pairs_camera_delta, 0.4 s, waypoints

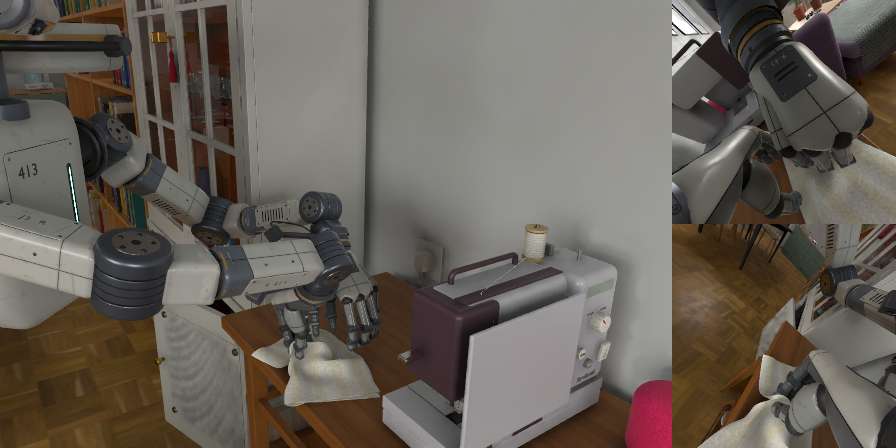R -69 203 898, 6 93 37, -52 -29 81, 0, tips 15 31 123, 21 46 124, 4 45 125, -13 47 122, -28 49 109. L 13 187 935, 0 95 31, -51 -27 82, 54, tips 15 -13 124, 21 -81 125, 4 -82 125, -13 -82 122, -27 -81 111. Camera 512, 0 -95 -32

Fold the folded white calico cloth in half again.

R: position x=+0 y=+0 z=+0 rotation rx=+0.8 ry=+0.4 rz=-1.2 thumb thumb_x=+4 thumb_y=+30 thumb_z=-13 index index_x=-2 index_y=-18 index_z=-9 middle middle_x=+1 middle_y=-8 middle_z=-5 ring ring_x=+0 ring_y=+0 ring_z=+0 little little_x=+0 little_y=+0 little_z=+0 | L: position x=-3 y=+25 z=+5 rotation rx=+0.0 ry=-0.2 rz=+0.0 grip=-3 thumb thumb_x=+0 thumb_y=+0 thumb_z=+0 index index_x=+0 index_y=+1 index_z=+0 middle middle_x=+0 middle_y=+3 middle_z=+0 ring ring_x=+0 ring_y=+0 ring_z=+0 little little_x=+0 little_y=-2 little_z=-2
